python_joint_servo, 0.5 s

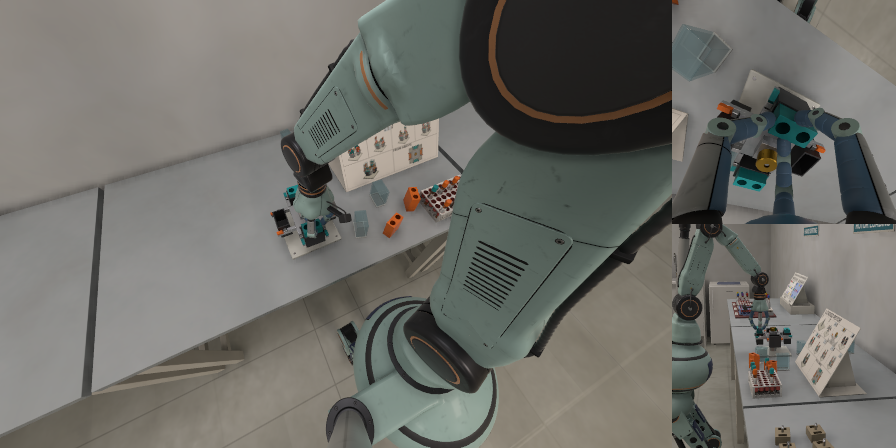R joints -16 5 129 0 39 -72, 327 105 140, 0 3 -100, 4 100 3, 26, tips 0 -19 145, 19 11 146, -19 11 146. Torso joints 291. Base. Camera 32 182 665, 45 -21 -87, -42 -91 0
arm.servo_j([-0.282, 0.094, 2.253, 0.001, 0.674, -1.255])
arm.gripper.move(0.026)
arm.move_thumb(0.000, -0.019, 0.145)
arm.move_index(0.019, 0.011, 0.146)
arm.move_middle(-0.019, 0.011, 0.146)
torso.move(0.291)
base.move(0.000, 0.000, 0.000)

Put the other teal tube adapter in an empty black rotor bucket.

arm.servo_j([-0.280, 0.121, 2.264, 0.002, 0.633, -1.257])
arm.gripper.move(0.012)
arm.move_thumb(0.000, -0.008, 0.140)
arm.move_index(-0.001, 0.004, 0.136)
arm.move_middle(0.000, 0.003, 0.136)
